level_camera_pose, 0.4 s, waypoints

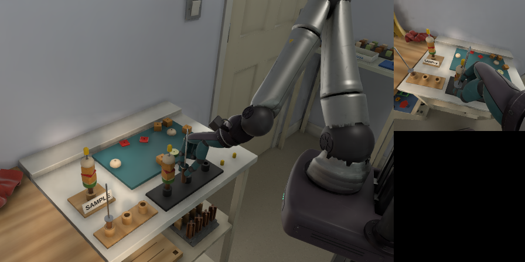R 20 570 681, -35 89 -30, -65 0 76, 3, tips 15 34 124, 16 57 126, 7 45 62, -10 42 56, -22 42 51. Camera 710, 5 55 83, 100 -9 0
R505642420465589470435500576003t500500500i500500500m500500500r500500500l500500500

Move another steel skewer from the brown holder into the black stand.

R512652444464589471435499576000t501512496i502489496
